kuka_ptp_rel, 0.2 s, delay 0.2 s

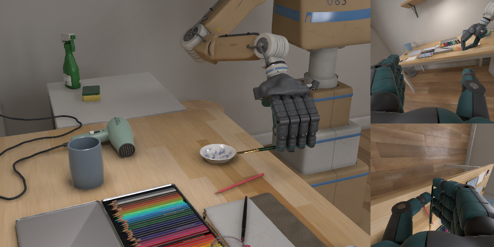R joints -6 48 119 34 -68 25, 493 -431 78, 60 -5 -80, 80 -4 60, 1, tips 0 -16 179, 43 11 183, 14 11 183, -14 11 183, -43 11 183. L joints 36 14 68 92 -72 -1, 662 25 207, 25 -96 -15, -94 -20 -27, 156, tips 0 97 180, 43 -93 183, 14 -93 183, -14 -93 183, -43 -93 183. Torso joints 486. Camera 1415 -1050 588, -87 30 -39, 34 94 -1

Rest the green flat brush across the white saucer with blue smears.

R: PTP_REL {A1 -0.50, A2 1.42, A3 0.93, A4 -1.98, A5 -3.98, A6 8.16}
R: GRIP(0.2)
